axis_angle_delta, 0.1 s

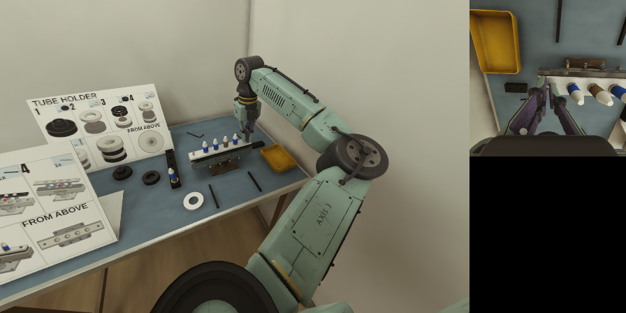R 721 -209 119, 0 0 -100, -16 99 0, 4. Base. Head -16 43. Camera 236 -23 494, 70 -20 -68, -28 -96 0

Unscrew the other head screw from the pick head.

position: 0.0 0.0 0.0; rotation: 0.00 0.00 -1.00 11.0; gripper: 1.9
